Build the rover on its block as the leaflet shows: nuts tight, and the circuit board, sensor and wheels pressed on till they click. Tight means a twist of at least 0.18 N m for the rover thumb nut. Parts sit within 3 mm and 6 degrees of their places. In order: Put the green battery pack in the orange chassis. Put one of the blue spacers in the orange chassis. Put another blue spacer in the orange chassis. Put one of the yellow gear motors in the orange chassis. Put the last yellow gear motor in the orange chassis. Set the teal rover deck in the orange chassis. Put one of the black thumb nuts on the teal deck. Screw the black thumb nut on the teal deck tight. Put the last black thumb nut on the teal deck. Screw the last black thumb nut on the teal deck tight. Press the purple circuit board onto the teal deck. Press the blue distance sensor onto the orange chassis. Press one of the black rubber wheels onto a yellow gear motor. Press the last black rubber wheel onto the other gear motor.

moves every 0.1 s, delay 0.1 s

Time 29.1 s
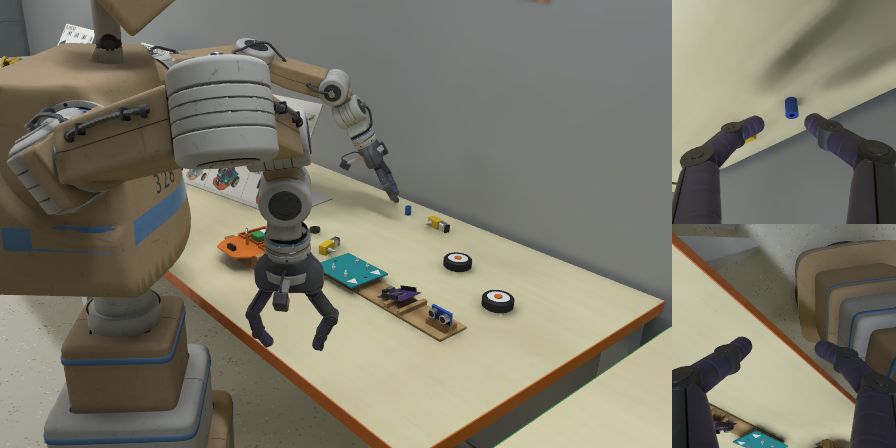C523 R487631449502599514401500511055t500463646i500535647e475537391 L543643635551586496508499600035t500526646i500475647e455562633

L509505501
L503500498500499498500
hold
hold
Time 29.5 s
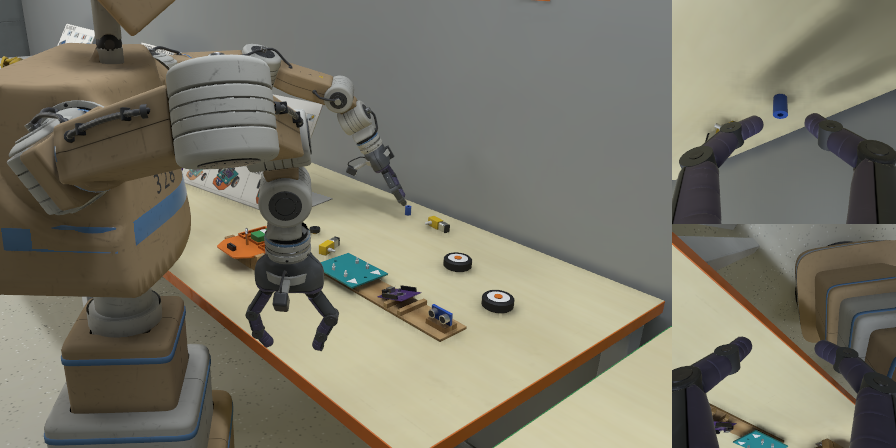C523 R487631449502599514401500511055t500463646i500535647e475537391 L547645637553585498504500600036t500527646i500474647e458565630

L499498499
hold
L499498498
L500497497
L500497497
hold
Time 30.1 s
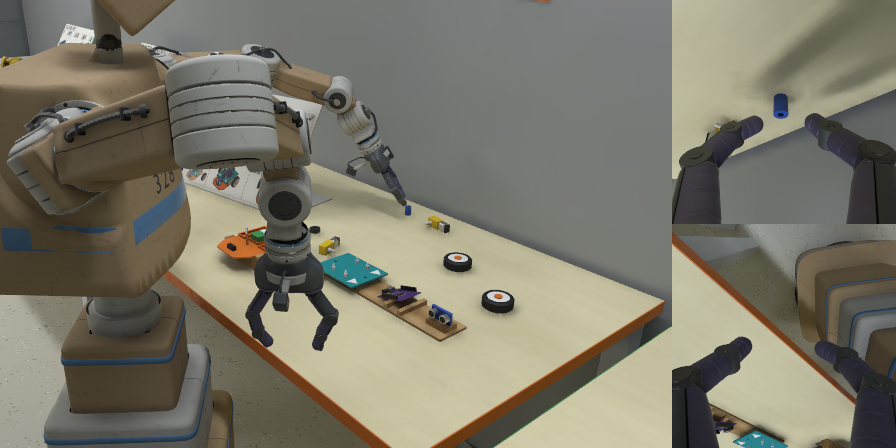C523 R487631449502599514401500511055t500463646i500535647e475537391 L547645636553584498504500600036t500527646i500474647e458565630

hold
L502506498
L506513497
L508514498
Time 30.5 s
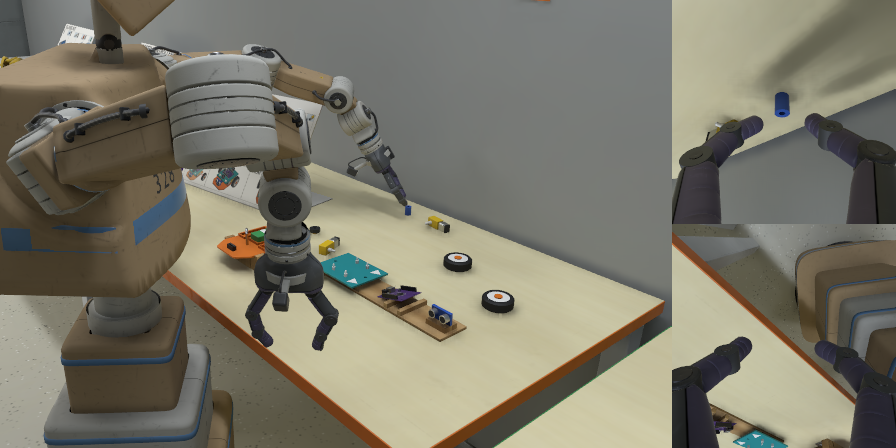C523 R487631449502599514401500511055t500463646i500535647e475537391 L548646636554584498504500600036t500527646i500474647e459566630

L507511498t500496500i500505500
L503506499
L500501499t500496500i500505500
L499498499500500500500t500496500i500505500
